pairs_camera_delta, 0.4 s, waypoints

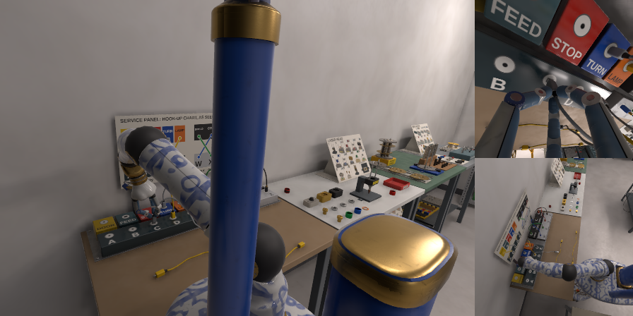R -329 216 983, 17 88 44, 80 -39 46, 9, tips 0 -12 146, 11 7 147, -11 6 147. Base. Camera 611, 6 -95 -30

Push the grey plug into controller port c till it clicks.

position x=+0 y=+0 z=+0 grip=-9 thumb thumb_x=+0 thumb_y=+6 thumb_z=-2 index index_x=-8 index_y=-5 index_z=-3 middle middle_x=+8 middle_y=-5 middle_z=-3 | base forward=+0 left=+0 turn_left=+0.0
